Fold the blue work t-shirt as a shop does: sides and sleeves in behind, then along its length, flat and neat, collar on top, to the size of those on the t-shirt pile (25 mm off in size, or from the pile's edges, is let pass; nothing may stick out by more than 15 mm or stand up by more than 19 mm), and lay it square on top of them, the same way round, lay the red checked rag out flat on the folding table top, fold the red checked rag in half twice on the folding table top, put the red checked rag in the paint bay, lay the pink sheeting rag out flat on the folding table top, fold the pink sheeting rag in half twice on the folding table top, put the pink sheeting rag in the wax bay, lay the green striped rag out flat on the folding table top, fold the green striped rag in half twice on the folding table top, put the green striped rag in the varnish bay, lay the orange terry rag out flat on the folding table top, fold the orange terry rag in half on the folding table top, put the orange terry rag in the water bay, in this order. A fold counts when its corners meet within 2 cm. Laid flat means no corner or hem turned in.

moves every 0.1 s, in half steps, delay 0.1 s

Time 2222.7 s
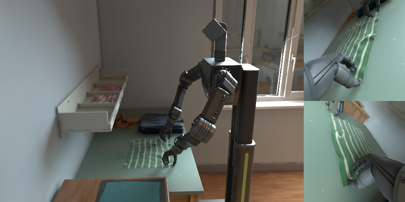C518 R523712683501600500424501435028t513519605i518560605m503559605r489560602l477562592e565618748 L523712600500600500576500435027t512481605i517441605m504441605r490440602l477439592e554625524

hold
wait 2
R501500498 L503500499
R501502498 L503502499
R501504498 L503504499
R502506501 L502506501
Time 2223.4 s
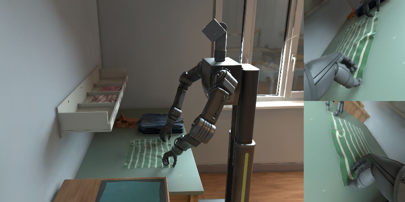C518 R522713683500600500424501435028t513519605i518560605m503559605r489560602l477562592e565619747 L523713600500600500576500435027t512480605i517441605m504441605r490440602l477439592e554625524

R502506501 L502506501
Rm500501500 L502506501t501501500
L501508498m499499500
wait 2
Rm500501501 Lt502500500
Ri500500501 Lm500499501
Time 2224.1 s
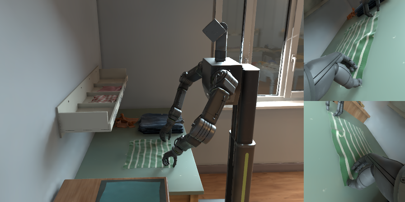C518 R522713683500600500424500435028t512519604i518559606m503559605r489560602l477562592e565619747 L523713600500600500576500435028t512481604i518441605m503441605r490440602l477439592e554625525

Li501499500
Rt500503500i500498500m500498500r500497500l500497500 Lt502497500i500502500m500502501r500502500l500501500
R498504499t500505500i500494500m500495500r500495500l500495500 L500506500t501495500i500504500m500504500r500504500l500503500
R497504496r500495500l500495500 L496504503m500505500
R494504495t500505500i500494500m500495500r500494500l500495500 L496504505i500504500m500505500r500504500l500504500
R494504495t500505500i500494500m500495500r500494500l500495500 L495504506t500495500i500504500m500504500r500504500l500505500
R494504495t500505500i500494500m500495500r500494500l500495500 L495504506i500504500m500504500r500504500l500505500
R495504496t500505500i500494500m500495500r500494500l500495500 L493504506t500495500i500504500m500504500r500504500l500506499
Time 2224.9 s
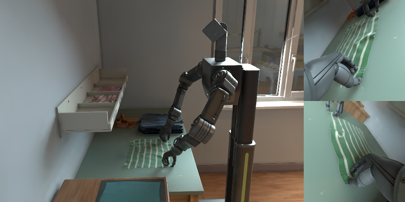C518 R521713682500600500424501435016t512524605i518552606m503552605r489551602l477554592e564619747 L522713601500600500576500435017t512477604i517447605m503447605r490446602l477444592e553626526

R497504496t500506500i500493500m500495500r500494500l500495500 Lt501495500i500504500m500504500r500504500l500506499
Rt500506500i500493500m500495500r500494500l500495500 Lt501495500i500504500m500504500r500504500l500506500
Rt501506500i500493499m500495500r500494500l500495500 Lt501494500i500504501m500504501r500504500
Rt501507500i500492498m500495500r500494500l501495500 Lt501494499i500504500m500504500r500504500l500505500
Rt501507499m500495500r500495499l501495500 L502504501t500494500i500505500m500505500r500504500l500506500
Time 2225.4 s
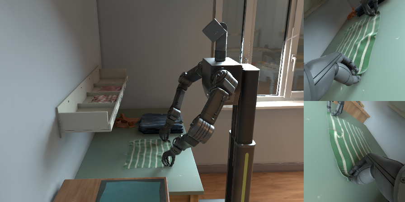C518 R520713682500600500424501435001t512530605i518543606m503545606r489542603l476546592e563619746 L521713601500600500576500435006t512472605i517453606m503453605r490452602l477452592e552626526

Rm500494500l500495500 L503504499t500495500i500506499m500505500r500504500
Rt501507498m500497499l500496500 Lt500495500m500505500r500504500l500505500
Rt501516495i499494498m500496498 Lt500493500i500505499m500506500r500505500
Rt502524491i498490496m501494497 Lt500494499i500502499m500501499r500505500
Rt503526489i498489495m501493496 Lt501487496i499507498m501504498r500504500
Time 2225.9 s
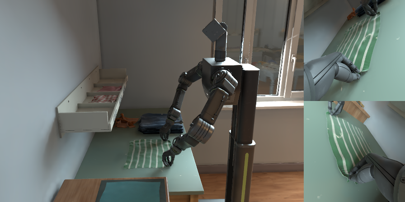C518 R520713682500600500424501435000t513534605i518538604m503543606r489538602l477540592e563619746 L521713602500600500576500435000t513468606i518456606m503458606r490459602l477460592e552626526

Lt502478491i499513495m501507497
Ri497492496 Lt503474488i498515493m501509496
hold
Li495512494
hold
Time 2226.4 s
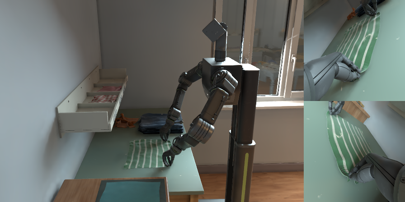C518 R520713682500600501424501435000t512534605i518537604m503543606r489538602l477540592e563619746 L521713601500600500576500435000t513467605i521459605m502459606r490462602l477460592e552626526

hold
Li495511495
R503502499 L501502498
R501498498 L501500498
R500492500 L501494498
R500486500 L499488497
R500480500 L498480499
R498474499 L498476499
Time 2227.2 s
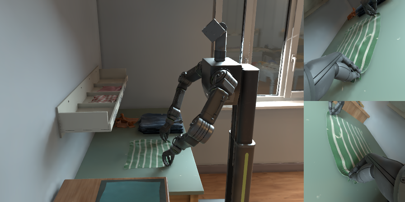C518 R520711682500600501424501435000t512534605i518537604m503543606r489538602l477540592e563618747 L520711601500600500576500435000t513466605i521460605m503459606r490462602l477460592e552625525

R497474501 L500474500
R498476499 L500474500
R498480499 L500478500
R501484498 L500484500
L501490498
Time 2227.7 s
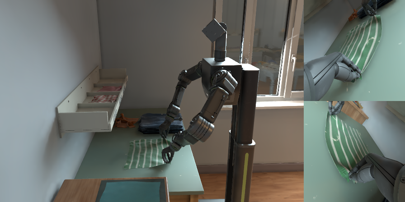C518 R520707682500600501424501435000t512534605i518537604m503543606r489538602l477540592e563615748 L520707601500600500576500435000t513466605i521460605m503459606r490462602l477460592e552622524

R500494500
hold
hold
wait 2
R500494500 L498494499
R498488499 L496488500500498500500
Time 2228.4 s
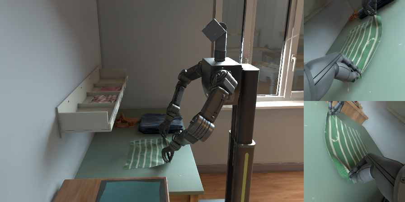C518 R519706682500600500424501435000t512534605i518537604m503543606r489538602l477540592e563615748 L520706601500600500576500435000t513466605i521460605m503459606r490462602l477460592e552622523

R496480500500502500500 L491478500
R491472500 L487470500
R482464500 L480462500500498500500
R476458500500502500500 L472456498
R470456499 L467454500500498500500
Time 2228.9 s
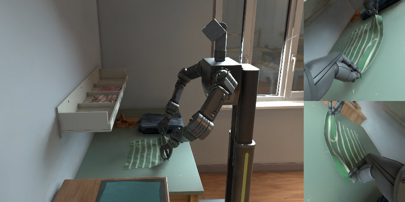C518 R516699682501600500423501436000t512534605i518537604m503543606r489538602l477540592e562611750 L516699601500600500577500436000t513466605i521460605m503459606r490462602l477460592e550618522

R465458499498502499500 L460456501500498500500e473466501
R461460499 L456458499500498500500
R456462499500502500500 L453462500500498500500
R454468499 L452466500
R453472498499504502500e467480489 L449472500500498500500
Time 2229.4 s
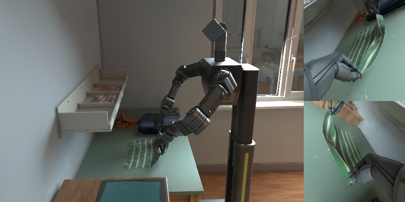C518 R508692682501600500422501437000t512535605i518537604m503544606r489538602l477540592e558606749 L507692601500600500578500437000t513466605i521460605m503460606r490462602l477460592e545612523

R450476499e467482487 L447476500
R448480498 L445480499500496500500
R447484500500502500500 L445484499
R449486500 L445488499
R449488500502502501500 L444490498
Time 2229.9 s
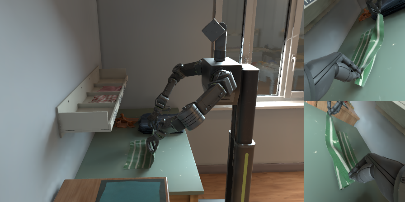C518 R497689681501600499421500438000t511535605i518537604m503544606r489538602l477540592e551603747 L496688601501600500579499438000t513466605i521460605m503460606r490462602l477460592e540608525

R447492500 L443494495499498502500
R447498500502502501500 L442498497
R447502500499502502500 L443502500e469488529
R447508500499504502500 L444508502500498500500
R447510500 L445512501500496500500
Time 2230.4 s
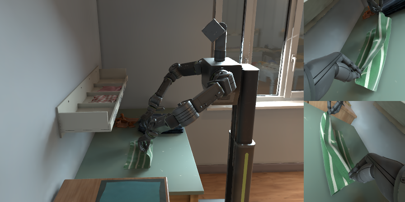C518 R485689681500600500420500440000t511535605i518537604m503544606r489538602l477540592e544602742 L482688601501600500579499439000t513466605i521460605m503460606r490462602l477460592e534605530

R448514498 L445514501
R450516499500502500500 L446516501
R452522500 L447520500501498503500
R453526500 L450526499
R458532500502502501500 L453532498499498502500
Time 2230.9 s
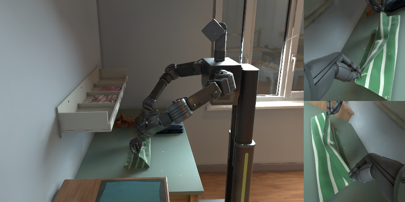C518 R475693681501600499420500441000t511535605i518537604m503544606r489538602l477540592e536602734 L472692601501600500580499440000t513465605i521460605m503460606r490462602l477460592e529606538

R460534501e456504447 L456536499500498500500
R462538500501504503500e454502439 L461538499500496500500
R465542499e453502431 L465544499
R470546499500504500500 L470546499499496502500
R471544500 L471548500
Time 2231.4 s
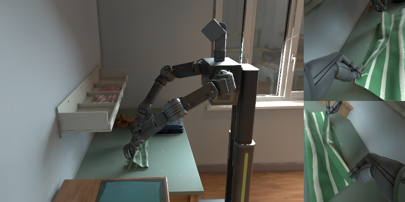C518 R467702681501600499418500442000t511535605i518537604m503544606r489538602l477540592e527602722 L463701601501600500581499442000t513465605i521460605m503460606r490462602l477460592e524609548

R476540500501502503500 L477544498e487524556
R480534500 L483540499e492526549
R491530500 L489530499e499526535
R496522500 L496520500e502524525
R500512500 L499512497
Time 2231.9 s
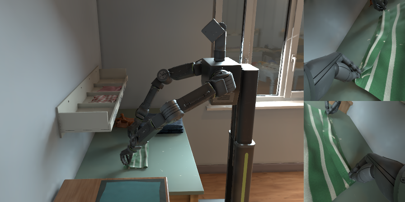C518 R463709681500600499418500443000t511535605i518537604m503544606r489538602l477540592e523606710 L459709600501600500582499442000t513465605i521460605m503460606r490462602l477460592e523614556

hold
L504500500
hold
hold
hold
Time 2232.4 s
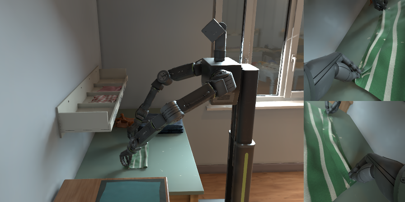C518 R463710681500600499418500443000t511535605i518537604m503544606r489538602l477540592e523607710 L459710600500600500582499442000t513465605i521460605m503460606r490462602l477460592e523615557

hold
R505498498
R507498499e501504503
Re503502504
hold
hold
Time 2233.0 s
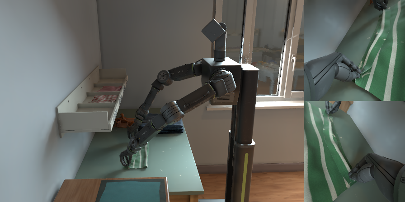C518 R463710681500600499418500443000t511535605i518537604m503544606r489538602l477540592e523607711 L459710600500600499582499442000t513465605i521460605m503460606r490462602l477460592e523615557

hold
R507494499 L506494501
R509488500 L511488501
R514480498501500498500 L515480500
R519472498 L520472500
R526466497 L526464501
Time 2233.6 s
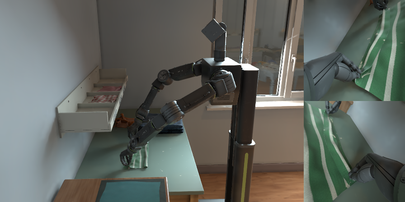C518 R464708681500600500418500443000t511535605i518537604m503544606r489538602l477540592e524605714 L460709600500600499582499442000t513465605i521460605m503460606r490462602l477460592e524614554

R530460496 L532460502
R535460496 L537458502
R538462498500498500500e529490551 L539460503
R541466497e529492547 L541464502
R544470496e529494542 L544470501
